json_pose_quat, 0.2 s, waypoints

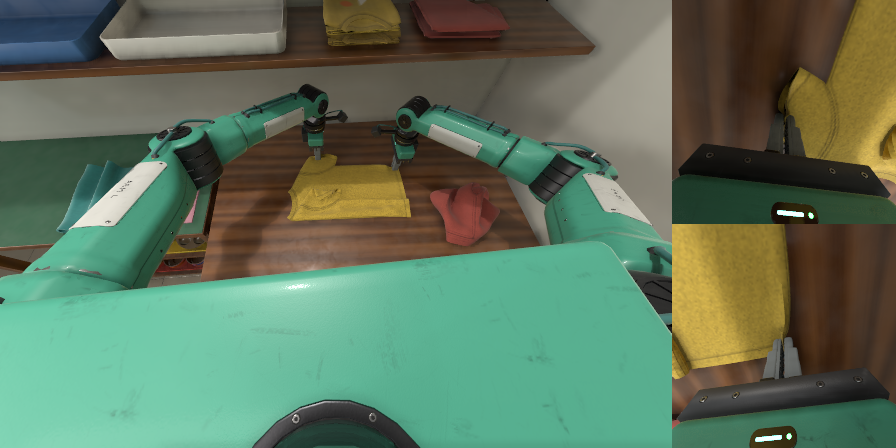R 633 -276 775, 0 0 -100, 100 -4 0, 3. L 712 -5 774, -3 0 -100, -100 4 3, 3. Base. Camera 117 -8 1396, 44 -5 -89, -11 -99 0
{"right": {"position": [0.633, -0.276, 0.775], "rotation": [0.002, 0.722, 0.691, 0.000], "gripper": 0.003}, "left": {"position": [0.712, -0.005, 0.774], "rotation": [0.009, 0.693, -0.721, -0.010], "gripper": 0.003}, "base": [0.000, 0.000, 0.000]}

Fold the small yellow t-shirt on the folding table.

{"right": {"position": [0.628, -0.276, 0.783], "rotation": [0.036, 0.722, 0.691, 0.033], "gripper": 0.000}, "left": {"position": [0.702, -0.003, 0.790], "rotation": [-0.029, 0.692, -0.720, 0.031], "gripper": 0.001}, "base": [0.001, 0.000, 0.000]}
